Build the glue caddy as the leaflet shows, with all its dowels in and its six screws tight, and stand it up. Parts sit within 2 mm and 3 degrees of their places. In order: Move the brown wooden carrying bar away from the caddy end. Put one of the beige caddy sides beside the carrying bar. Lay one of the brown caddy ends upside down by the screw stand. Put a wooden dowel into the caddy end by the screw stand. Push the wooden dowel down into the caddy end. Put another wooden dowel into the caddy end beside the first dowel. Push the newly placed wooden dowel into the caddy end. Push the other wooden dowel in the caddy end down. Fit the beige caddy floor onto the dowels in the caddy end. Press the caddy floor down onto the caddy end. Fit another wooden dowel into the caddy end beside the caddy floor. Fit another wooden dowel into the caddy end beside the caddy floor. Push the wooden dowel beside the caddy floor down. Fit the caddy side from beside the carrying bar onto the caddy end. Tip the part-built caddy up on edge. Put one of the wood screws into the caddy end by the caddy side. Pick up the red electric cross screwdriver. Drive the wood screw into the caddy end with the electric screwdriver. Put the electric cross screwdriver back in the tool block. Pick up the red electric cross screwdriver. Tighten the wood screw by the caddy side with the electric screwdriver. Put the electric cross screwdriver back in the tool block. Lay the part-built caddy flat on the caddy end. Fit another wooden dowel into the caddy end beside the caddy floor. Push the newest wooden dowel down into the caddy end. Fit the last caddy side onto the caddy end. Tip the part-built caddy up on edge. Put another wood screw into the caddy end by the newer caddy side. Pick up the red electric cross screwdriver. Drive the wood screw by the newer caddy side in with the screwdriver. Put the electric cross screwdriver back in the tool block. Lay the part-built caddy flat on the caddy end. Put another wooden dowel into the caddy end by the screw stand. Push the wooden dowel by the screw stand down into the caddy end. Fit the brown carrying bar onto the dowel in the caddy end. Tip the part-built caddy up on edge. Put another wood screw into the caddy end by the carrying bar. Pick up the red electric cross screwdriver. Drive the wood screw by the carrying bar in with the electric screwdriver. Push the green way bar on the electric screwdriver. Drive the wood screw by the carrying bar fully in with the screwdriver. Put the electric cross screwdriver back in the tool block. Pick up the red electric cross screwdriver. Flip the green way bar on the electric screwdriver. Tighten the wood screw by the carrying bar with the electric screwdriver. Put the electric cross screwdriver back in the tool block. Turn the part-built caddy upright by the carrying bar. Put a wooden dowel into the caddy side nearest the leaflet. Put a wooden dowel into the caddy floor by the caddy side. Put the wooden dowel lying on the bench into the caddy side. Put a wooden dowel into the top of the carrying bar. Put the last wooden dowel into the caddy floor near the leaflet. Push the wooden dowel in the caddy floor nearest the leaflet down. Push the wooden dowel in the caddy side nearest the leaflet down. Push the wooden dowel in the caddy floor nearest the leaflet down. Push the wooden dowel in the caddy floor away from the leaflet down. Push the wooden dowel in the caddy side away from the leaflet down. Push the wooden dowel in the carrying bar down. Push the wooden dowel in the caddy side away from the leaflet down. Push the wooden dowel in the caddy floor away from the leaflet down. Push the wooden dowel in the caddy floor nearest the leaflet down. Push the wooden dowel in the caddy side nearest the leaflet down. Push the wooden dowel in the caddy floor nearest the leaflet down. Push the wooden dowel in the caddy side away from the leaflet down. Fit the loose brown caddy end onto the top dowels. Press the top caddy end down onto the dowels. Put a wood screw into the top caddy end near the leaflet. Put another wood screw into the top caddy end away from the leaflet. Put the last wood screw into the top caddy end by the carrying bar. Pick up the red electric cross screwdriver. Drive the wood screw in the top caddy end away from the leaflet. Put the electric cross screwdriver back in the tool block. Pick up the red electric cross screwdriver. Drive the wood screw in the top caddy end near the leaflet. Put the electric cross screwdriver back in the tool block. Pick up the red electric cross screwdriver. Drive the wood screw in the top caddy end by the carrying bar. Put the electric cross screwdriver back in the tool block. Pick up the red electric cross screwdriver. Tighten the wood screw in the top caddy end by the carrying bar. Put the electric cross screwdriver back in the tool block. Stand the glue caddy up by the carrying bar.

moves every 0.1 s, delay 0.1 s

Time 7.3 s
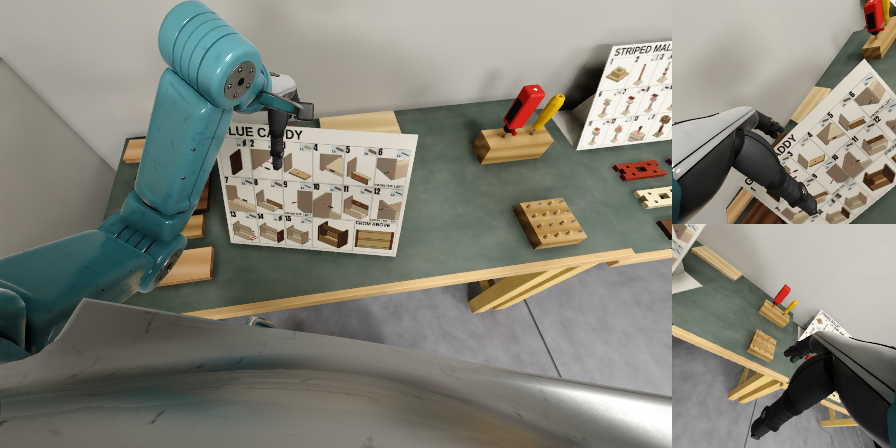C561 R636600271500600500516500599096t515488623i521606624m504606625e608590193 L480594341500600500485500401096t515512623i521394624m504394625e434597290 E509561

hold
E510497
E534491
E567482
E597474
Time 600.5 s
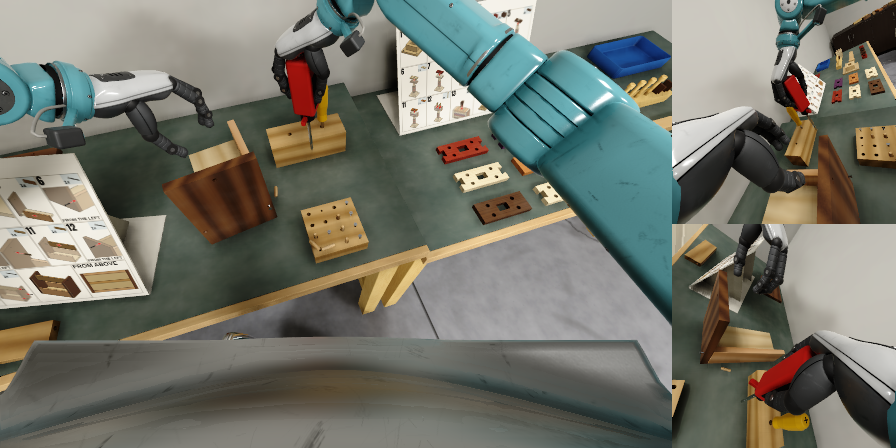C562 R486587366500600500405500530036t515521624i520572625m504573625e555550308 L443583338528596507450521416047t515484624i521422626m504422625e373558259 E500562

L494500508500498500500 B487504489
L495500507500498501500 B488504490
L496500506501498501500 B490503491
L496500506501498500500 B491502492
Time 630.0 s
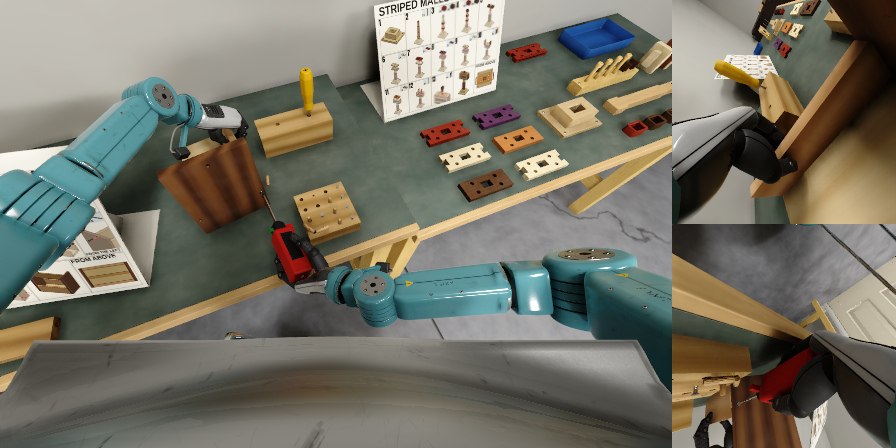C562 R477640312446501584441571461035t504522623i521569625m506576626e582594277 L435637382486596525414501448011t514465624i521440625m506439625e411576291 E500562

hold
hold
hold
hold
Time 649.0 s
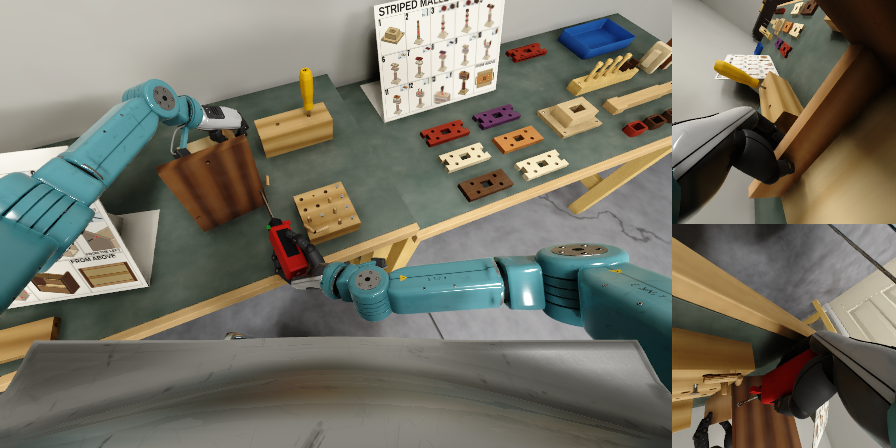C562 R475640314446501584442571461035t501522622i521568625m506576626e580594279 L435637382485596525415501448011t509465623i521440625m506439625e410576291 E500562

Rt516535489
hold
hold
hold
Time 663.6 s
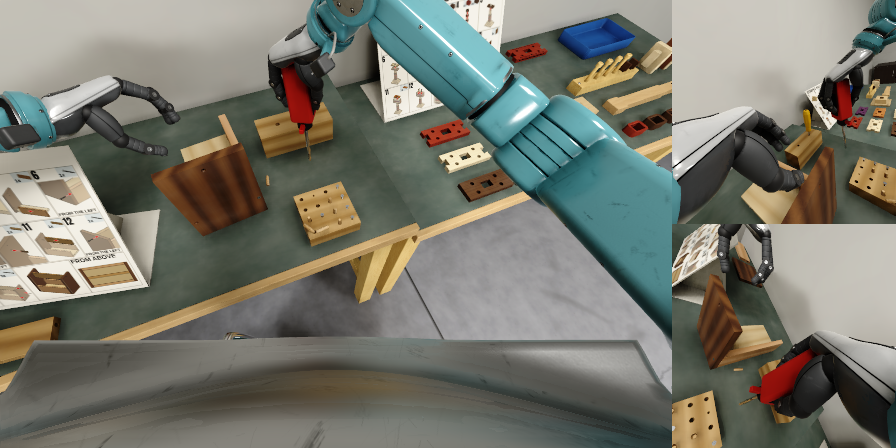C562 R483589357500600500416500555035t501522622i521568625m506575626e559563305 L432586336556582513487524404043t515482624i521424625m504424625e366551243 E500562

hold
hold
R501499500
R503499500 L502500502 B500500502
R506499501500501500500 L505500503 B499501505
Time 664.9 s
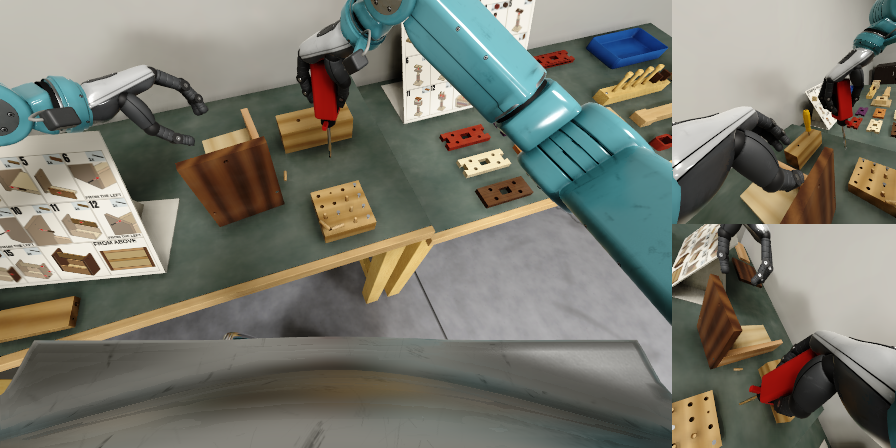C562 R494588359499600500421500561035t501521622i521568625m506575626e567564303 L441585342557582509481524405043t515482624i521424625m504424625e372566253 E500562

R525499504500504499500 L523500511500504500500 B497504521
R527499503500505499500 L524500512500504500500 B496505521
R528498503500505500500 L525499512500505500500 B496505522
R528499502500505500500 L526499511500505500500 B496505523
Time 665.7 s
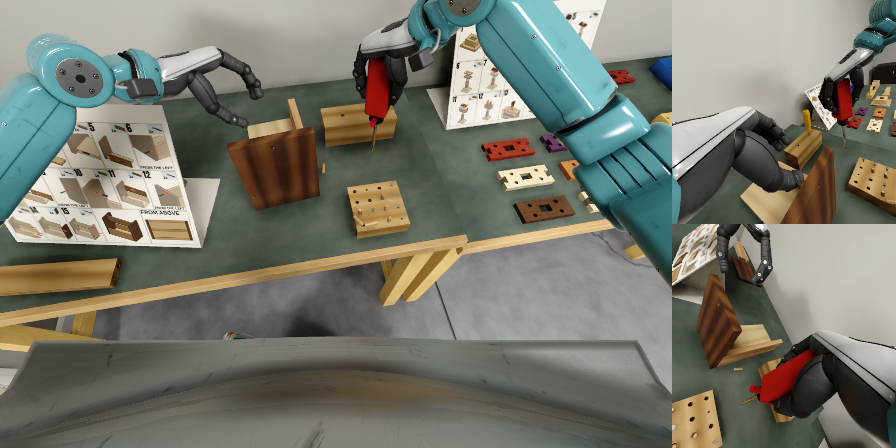C561 R516586363499600500429500570035t501522622i521568625m506575626e583564301 L461583353558582502469524408043t515482624i521424625m504424625e387573273 E500562

R528499501500505500500 L526500509500505500500 B496505522
R526499499500505499500 L525499508500504500500 B496504521
R525499498500504499500 L524499507500504500500 B497504520
R524499498500504500500 L523500507500504500500 B497504519
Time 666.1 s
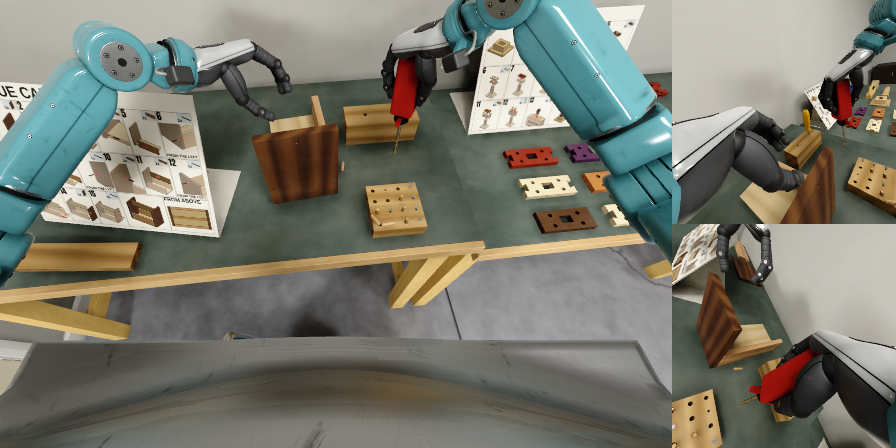C562 R531587361500600500434500575035t501522622i521568625m506575626e593565296 L475584355558582497462523410043t515482624i521424625m504424625e398575279 E500562

R522499499500504500500 L522501506500503500500 B497504518
R520498498500503500500e515497492 L519500504501503500500 B497504516
R518499498500503500500e514497493 L518499504501503500500 B498503515
R516499498500503500500 L516500504500503500500 B498502513
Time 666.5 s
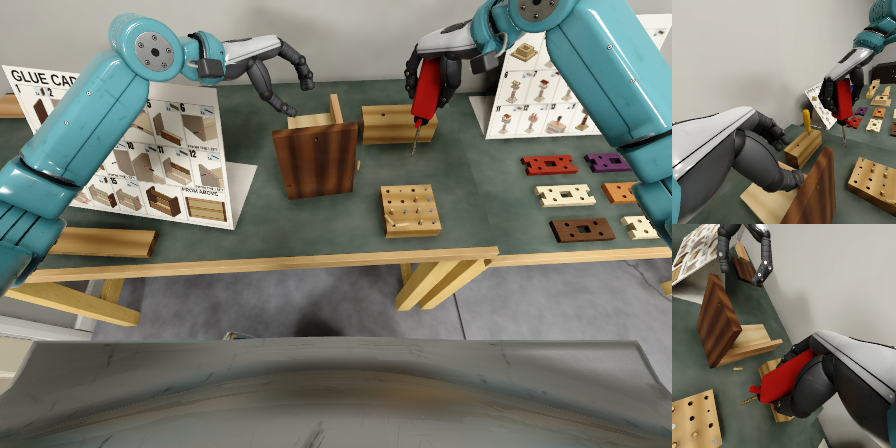C561 R540592361500600500439500579035t501522622i521568625m506575626e600570292 L485589358557582494457524413043t515482624i521424625m504424625e405580286 E500562

R513499499500502500500 L513500503 B498502511
R510499499500502500500 L510500502500502500500 B499502508
R508499498 L507499501 B499502506
R505499500 L505500501 B499501504
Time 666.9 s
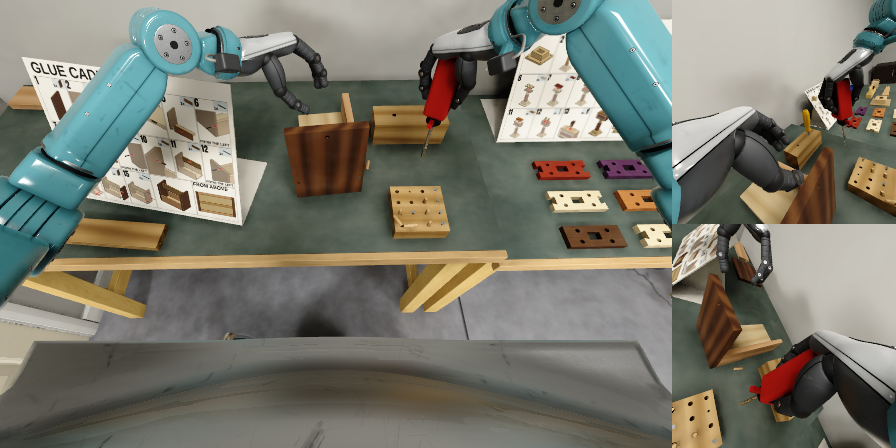C562 R544592360500600500442500582035t501522622i521568625m506575626e600570289 L488589359557582491453524415043t515482624i521424625m504424625e406580290 E500562

R503499500 L503500500
hold
hold
hold
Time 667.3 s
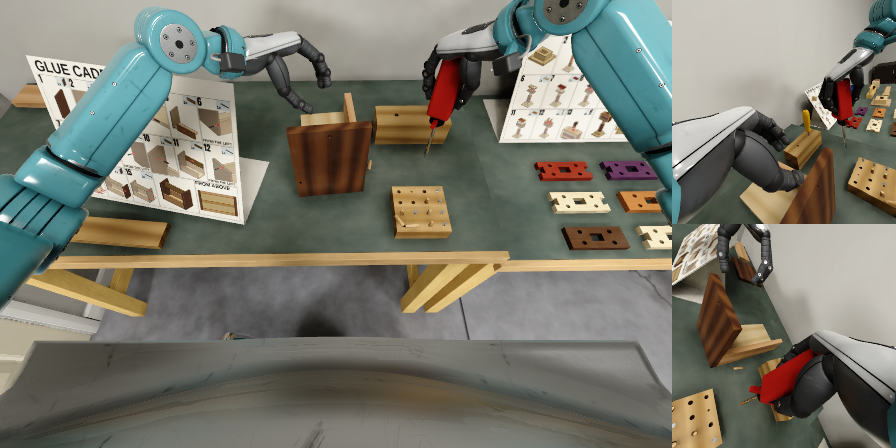C562 R545592359500600500442500582035t501522622i521568625m506575626e601569288 L489589359557582491453524415043t515482624i521424625m504424625e407580290 E500562

hold
R500498500 L500499500
Re500503503 Le499503503
R500498500e501507505 L500499500e498507505
Re501509506 Le498511506
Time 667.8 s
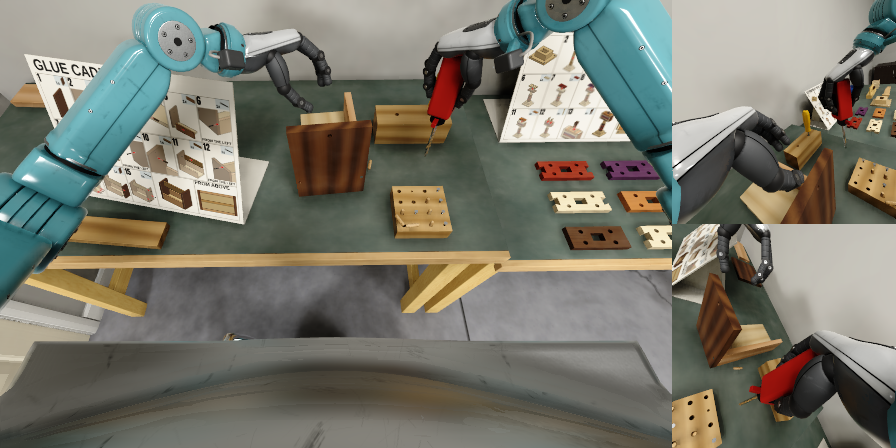C562 R545591359500600500442500582035t501522622i521568625m506575626e601570289 L489588359557582491453524415043t515482624i521424625m504424625e407580291 E500562

Re501509507 Le498511507
Re501509507 L500499499e498511507
R500499500e501508506 Le499510506
Re500507505 L500500500e499507505
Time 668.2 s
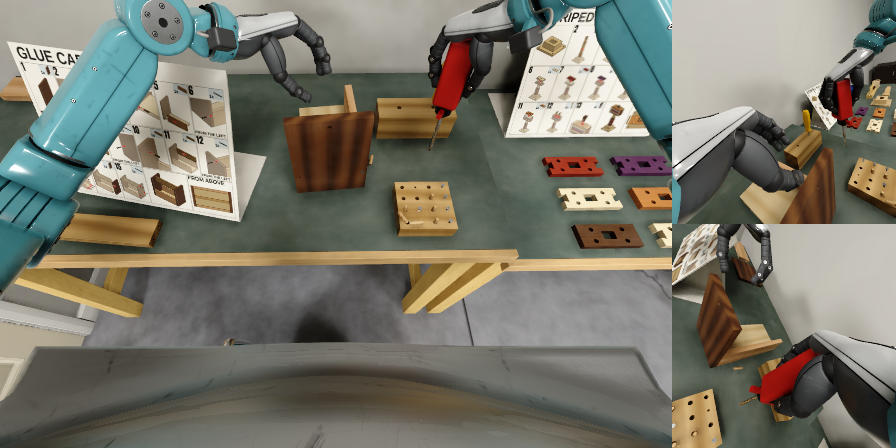C563 R542579360500600500442500581035t501522622i521568625m506575626e599562292 L486576359557582492454524414043t515482624i521424625m504424625e404573293 E500562

Le499504503
hold
hold
hold
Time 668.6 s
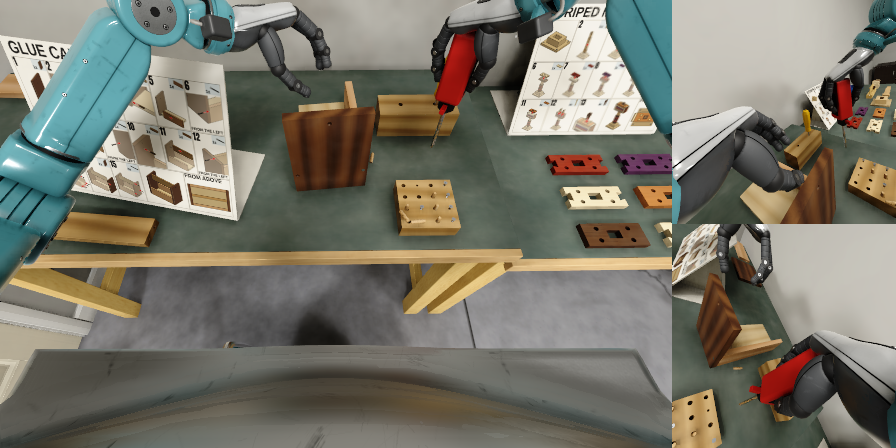C562 R548576355500600500443500582035t501522622i521568625m506575626e604561288 L492573355557582491453524415043t515482624i521424625m504424625e408571291 E500562

hold
R499500504500503500500
R498501509501506500500
R496500514501508499500
R495500518502511499500
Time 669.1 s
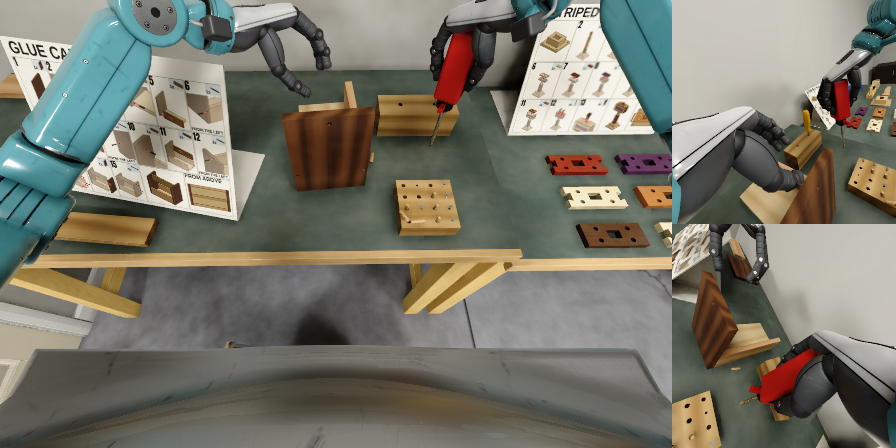C562 R548577358500600500446500584035t501522622i521568625m506575626e603561289 L492573356557582491453524415043t515482624i521424625m504424625e408571291 E500562

R494500520502512499500
R493501521502512499500
R493501521502513499500
R493502520502513499500
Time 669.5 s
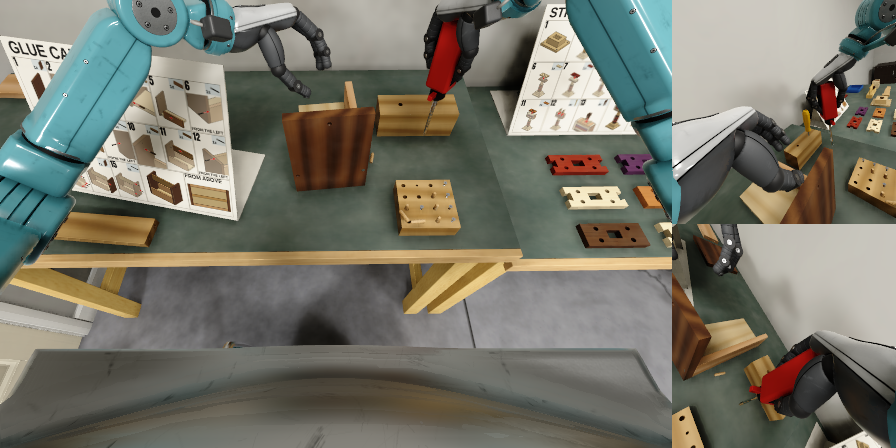C562 R545577367501600502463498593035t501522622i521568625m506575626e595560295 L492573355557582491453524415043t515482624i521424625m504424625e408571291 E500562

R494501520502512499500
R494500519502512499500
R494501519502512499500
R494501520502512499500
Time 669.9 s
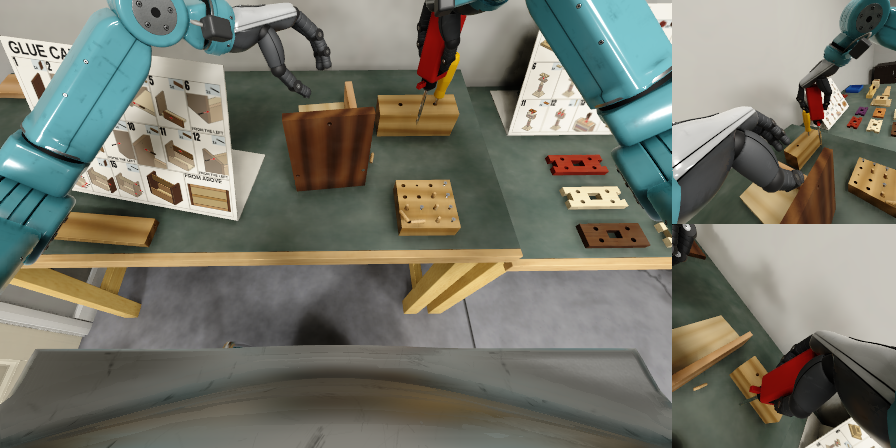C562 R543578375503600504479497598035t501522622i521568625m506575626e589559298 L492573356557582491453524415043t515482624i521424625m504424625e408571291 E500562

R494503520502512499500
R493502521503513499500
R493502520503513499500
R493503520502512499500
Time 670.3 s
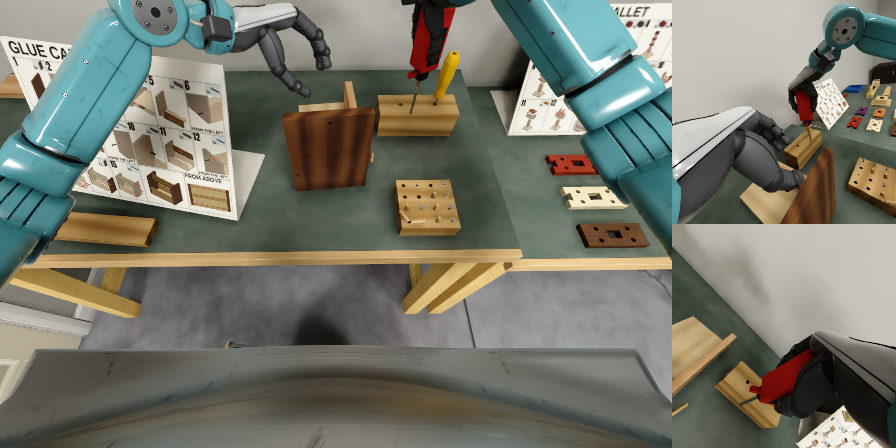C562 R540580385505600506500494600035t501522622i521568625m506575626e578556303 L492573355557582491453524415043t515482624i521424625m504424625e408571291 E500562

R495503521502511500500
R496504521502510500500
R498506518502507499500
R500508514
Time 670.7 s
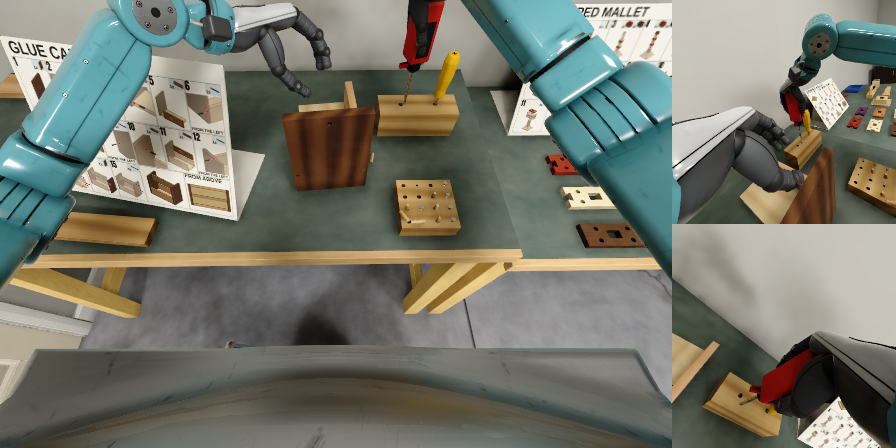C562 R538582394507600507516492598035t501522622i521568625m506575626e567552306 L492573355557582491453524415043t515482624i521424625m504424625e408571291 E500562

R501507510
R500504506
R499501503
hold
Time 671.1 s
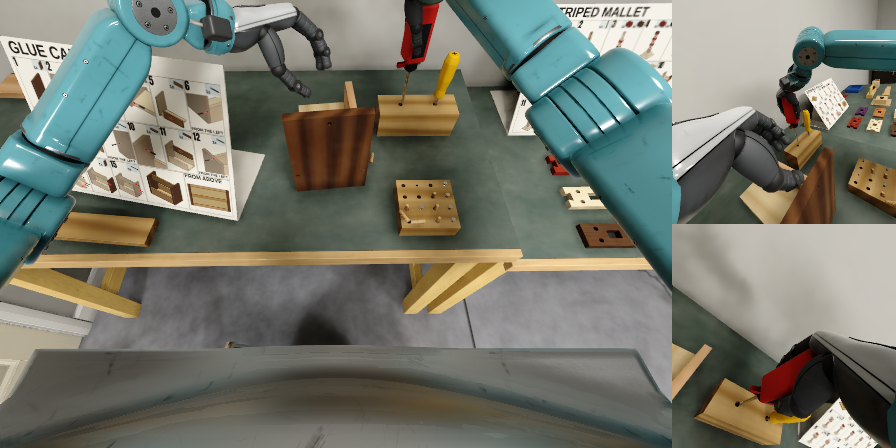C562 R538585398507599507517492598035t501522622i521568625m506575626e564551306 L492573355557582491453524415043t515482624i521424625m504424625e408571291 E500562

hold
hold
R500503500
R499507501
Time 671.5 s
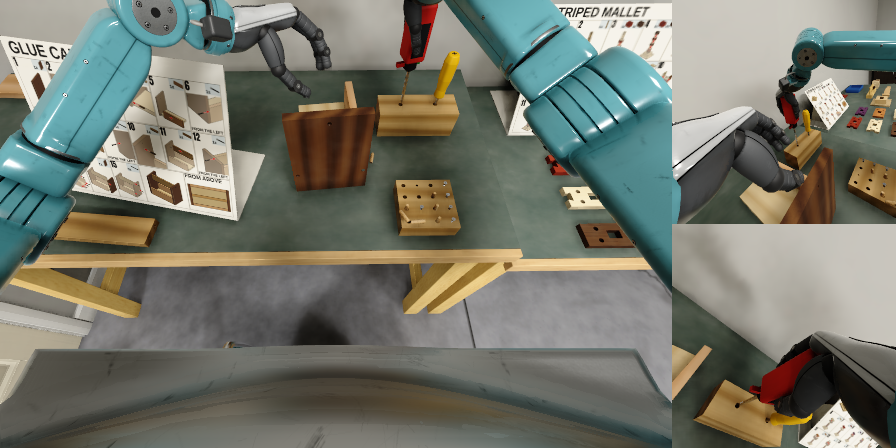C562 R538585398507599508517491598035t501522622i521568625m506575626e564551306 L492573355557582491453524415043t515482624i521424625m504424625e408571291 E500562

R499509501
R500508500
R501508500
R501508500500500500500
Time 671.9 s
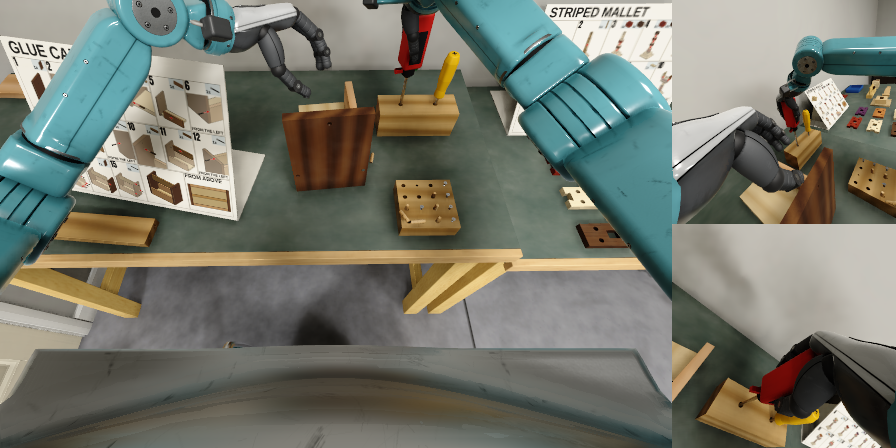C562 R538589398507599507517492598035t500522622i521568625m506575626e563553306 L492573355557582491453524415043t515482624i521424625m504424625e408571291 E500562

R501509500
R500509500
R500509500
R500508500
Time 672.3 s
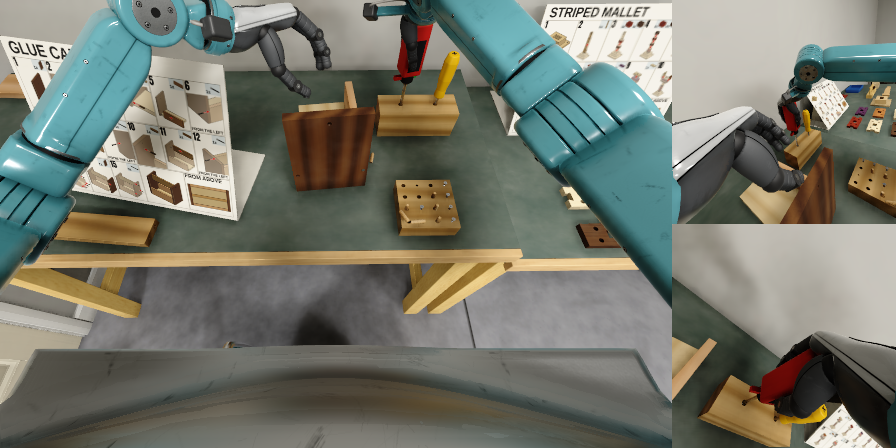C562 R538594398507599507517492598035t500522622i521568625m506575626e563554305 L492573355557582491453524415043t515482624i521424625m504424625e408571291 E500562

hold
R500500500
hold
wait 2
R500501500
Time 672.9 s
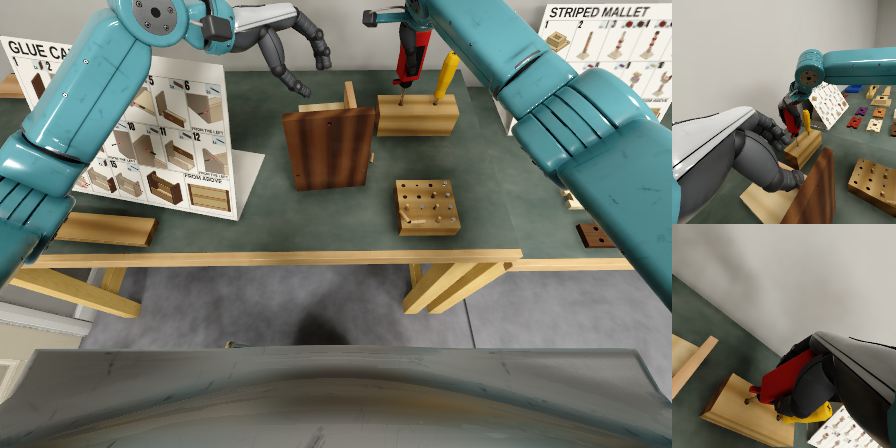C562 R538595398507599507517492598035t500522622i521568625m506575626e563555305 L492573356557582491453524415043t515482624i521424625m504424625e408571291 E500562

R500503500
R500506500
R500508500
R501510500
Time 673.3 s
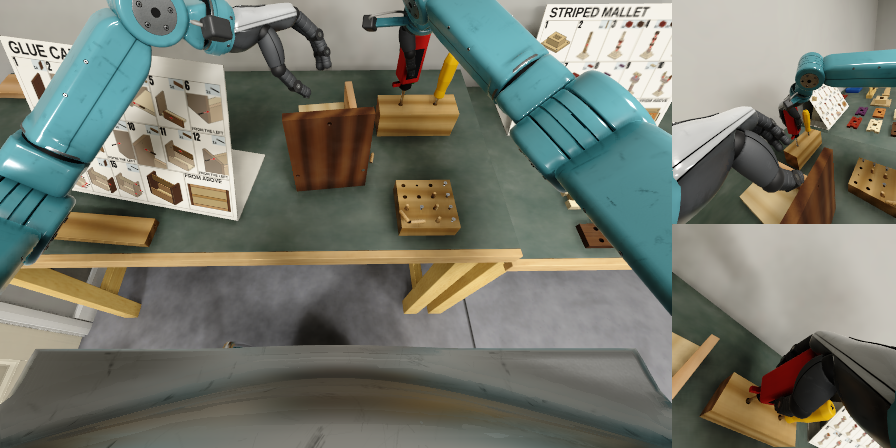C562 R538598398507599507517492598035t500522622i521568625m506575626e563556305 L492573356557582491453524415043t515482624i521424625m504424625e408571291 E500562

R501510500
R500508500
R499506501
R499503501
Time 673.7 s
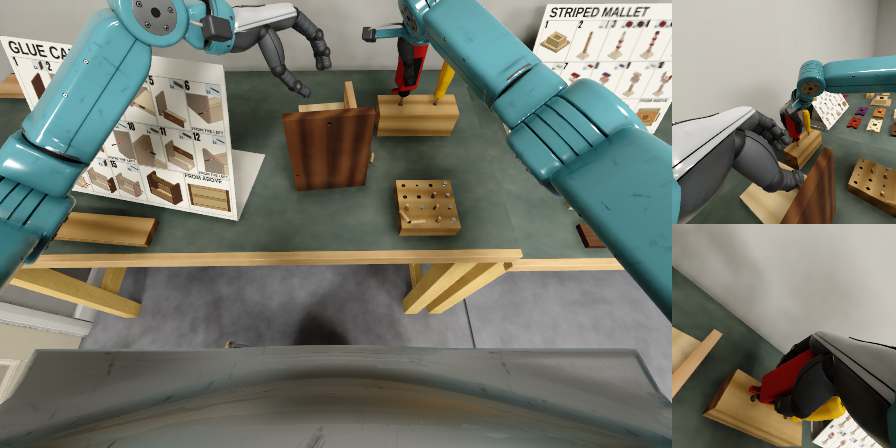C562 R539602398507600507517492598035t500522622i521568625m506575626e562557305 L492573355557582491453524415043t515482624i521424625m504424625e408571291 E500562

R500501501
hold
hold
R500502501t504514498i500492498m500494499 L497501500499499499500
Rt500501500i500500501m500499500 L495502499497497497500
